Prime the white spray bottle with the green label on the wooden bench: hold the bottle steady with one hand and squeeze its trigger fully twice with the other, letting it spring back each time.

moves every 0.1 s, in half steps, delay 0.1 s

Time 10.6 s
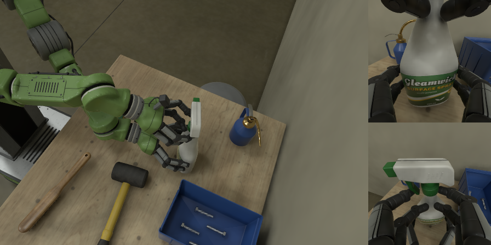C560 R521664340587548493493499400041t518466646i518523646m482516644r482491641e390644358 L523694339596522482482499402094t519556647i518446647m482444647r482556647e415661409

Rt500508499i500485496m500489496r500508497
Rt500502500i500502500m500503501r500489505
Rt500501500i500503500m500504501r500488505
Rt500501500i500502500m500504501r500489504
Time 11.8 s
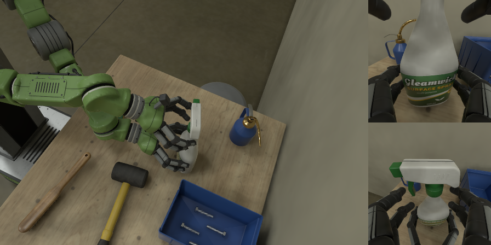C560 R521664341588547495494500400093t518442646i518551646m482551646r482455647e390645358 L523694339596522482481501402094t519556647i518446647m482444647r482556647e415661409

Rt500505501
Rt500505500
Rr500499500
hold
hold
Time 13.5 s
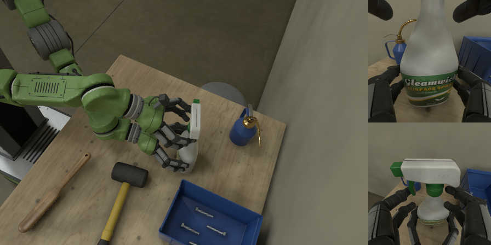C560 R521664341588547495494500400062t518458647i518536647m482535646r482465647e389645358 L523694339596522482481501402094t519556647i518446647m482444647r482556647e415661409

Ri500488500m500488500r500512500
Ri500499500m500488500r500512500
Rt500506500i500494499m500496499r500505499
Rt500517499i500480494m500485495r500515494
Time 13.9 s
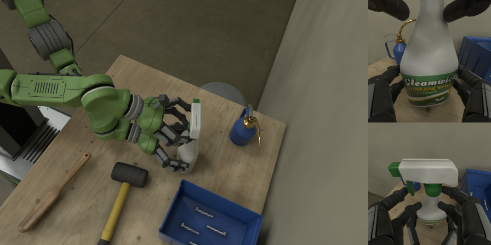C560 R521664341588547494494500400063t518452647i518531647m482524647r482478647e389645358 L523694339596522482481500402094t519556647i518446647m482444647r482556647e415661409

Rt500518498i500478493m500484493r500515493
Rt500519498i500475492m500480493r500517494
Ri500476492m500481494
Rt501516497i500476492r500507498 Li501548492m501548493r501450492
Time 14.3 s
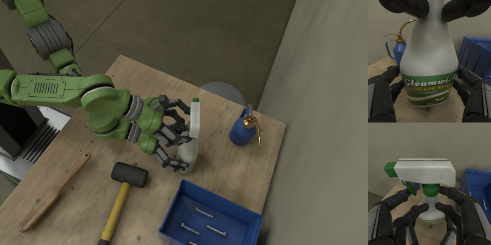C560 R521664340588548494493500400047t518461647i518525646m482518644r482491641e389645358 L523694339596522482482500402094t519555647i518446647m482444647r482556647e415661409

Ri500475491m500482494r500510497
Rt501515497i500474490m500481493r500511495
Rt500515497i500473489m500480492r500513494
Rt500516496i500472488m500479491r500514493
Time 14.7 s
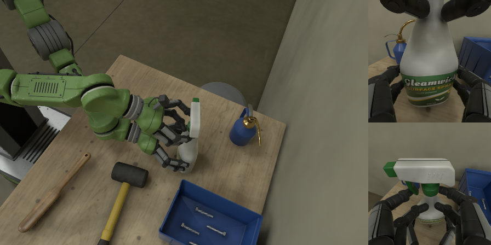C560 R521664340587548494493499400043t518464646i518524646m482517644r482490641e390645358 L523694339596522482482500402094t519555647i518446647m482444647r482556647e415661409

Rt500516496i500471487m500479491r500516492
Rt500516496i500470487m500478491r500517492
Rt500518495i500470486m500477489r500515493
Rt500517496i500472488m500479491r500511495
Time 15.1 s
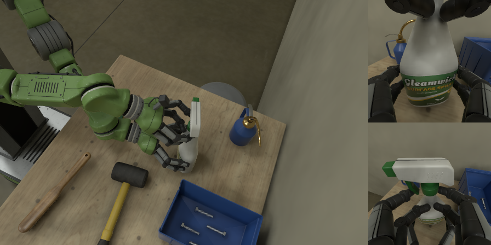C560 R521664340587548493493499400040t518464646i518520646m482514643r482502636e390645358 L523694340596522482482499402094t519555647i518446647m482444647r482556647e415661409

R501496509t500509499i500489496m500492497r500497502 L496498498
Rt500501500i500502501m500502501r500491504
Rt500501500i500503501m500503501r500490504
Rt500501500i500502500m500502501r500491503
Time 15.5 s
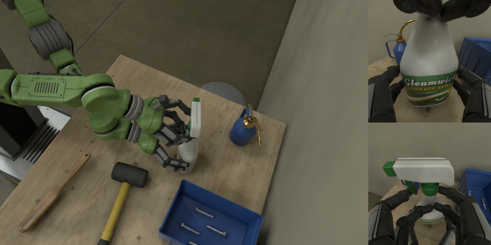C560 R521664341588548494493500400052t518459647i518527647m482518644r482496639e390645358 L523694339596522482482500402094t519556647i518446647m482444647r482556647e416661409

Rt500503500i500499499m500500499r500494502
Rt500502500i500499499m500501500r500495501
Rt500496499i500510498m500516501r500480504
Rt501490499i500517498m500527502r500469505
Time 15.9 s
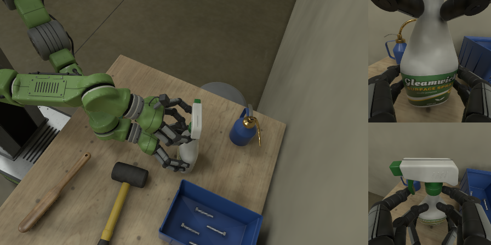C560 R521664341588547494493500400059t518457647i518532647m482523644r482487642e390645358 L523694339596522482482500402094t519556647i518446647m482444647r482556647e416660409

Rt501482499i500525498m500533501r500465505
Rt501488500i500516500m500520501r500474503
Rt500496500i500507500m500508500r500485500
Rt500504501i500499501r500493500
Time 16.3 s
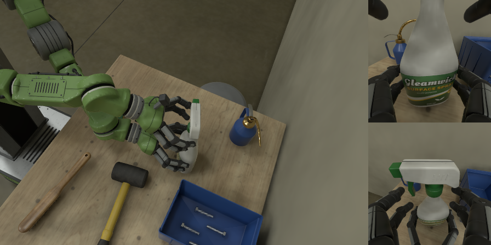C560 R521664341588547495494500400095t519442646i518553646m482552646r482452647e390645358 L523694339596522482481501402094t519556647i518446647m482444647r482556647e415661409

Rt500505500
Rt500505500
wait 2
R482490502t500496500i500505500m500504500r500495500 Lt500482500i501532498m501532499r501466498
R464480504t500495500i500506500m500506500r500494500 Lt500496501i500508501m500508501r500492501
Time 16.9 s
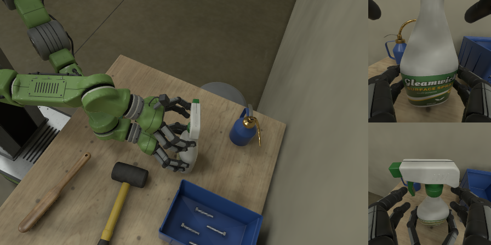C560 R521664341588547495494500400087t519448646i518551647m482552646r482449647e388645358 L523694339596522482481501402094t519556647i518446647m482444647r482556647e415661409

R451472506m500505500 Lt500501500i500499500m500499500r500501500
R444468506 Lt500501500i500499500m500499500r500501500
R443468504 Lt500501500i500499500m500499500r500501500
R443470504 L495496503t500502500i500499500m500499500r500502500
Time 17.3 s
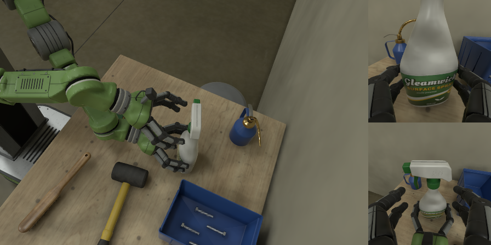C560 R510658342588547494494500400097t519443646i518557647m482557646r482444647e379647359 L523694339596522482481501402099t519558647i518443647m482441646r482558647e415661409

R440470504r500499500 L484494505t500507499i500494500m500494500r500506500
R440470504e460508505 L469492508t500511499i500487500m500487500r500512500
R447472504e472516502 L448488512t500514499i500483499m500486500r500514500e463528524
R459476503e483518499 L431484515t500510500i500489500e452538532
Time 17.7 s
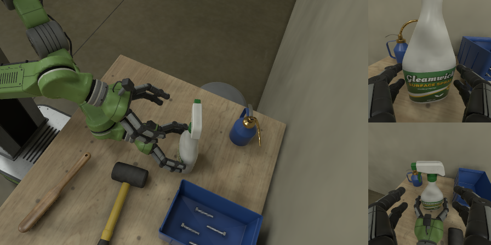C560 R499652342588547495494500400097t519443647i518557647m482557646r482443647e372648360 L520694340596522482481501402112t519564647i518437647m482435647r482564647e413663411

R477488501 L424486516e449540536
R491494501 L428484514
L435486514i500501500
L447486511
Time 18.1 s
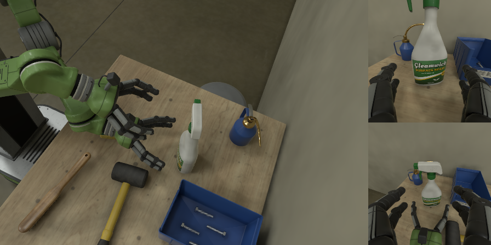C560 R494649343588547495494500400097t519443646i518557647m482557646r482443647e369651360 L503690343596522481481500402126t519574647i518425647m482426646r482574647e400672420

L468492506
L488496503
hold
hold
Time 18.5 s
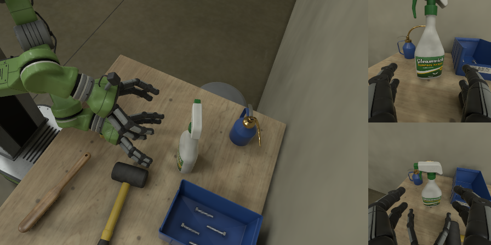C560 R494649343588547495494500400097t519443646i518557647m482557646r482443647e369651360 L497689344596522482481500402126t519574647i518426646m482426646r482574647e398673422

hold
hold
hold
hold
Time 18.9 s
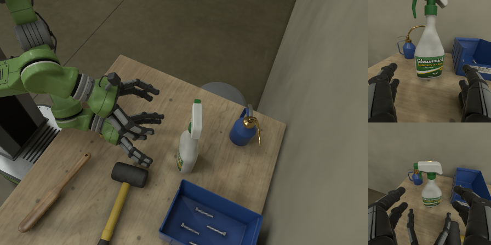C560 R494649343588547495494500400097t519443646i518557647m482557646r482443647e369651360 L497689344596522482481500402126t519574647i518426646m482426646r482574647e398673422

L498498501
hold
hold
hold
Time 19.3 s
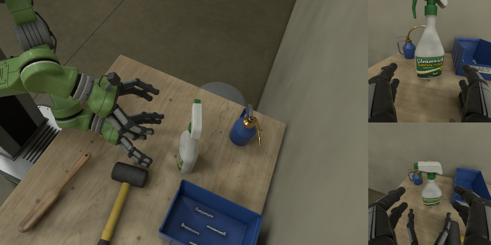C560 R494649343588547495494500400097t519443646i518557647m482557646r482443647e369651360 L497689344596521482481500402126t519574647i518426646m482426646r482574647e398673422

done
